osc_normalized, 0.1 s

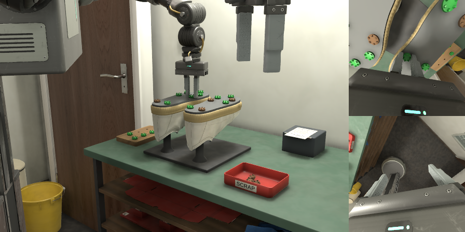R 437 -409 440, 0 0 -100, 0 -100 0, 110. L 488 413 211, 0 0 -100, -86 51 0, 21. Camera 245 -949 508, 12 96 -26, 99 -13 -2

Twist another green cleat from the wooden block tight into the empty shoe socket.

[0.000, 0.000, 0.000, 0.000, 0.000, 0.000, -1.00, 0.000, 0.000, 0.000, -0.008, 0.000, -0.330, 0.99]
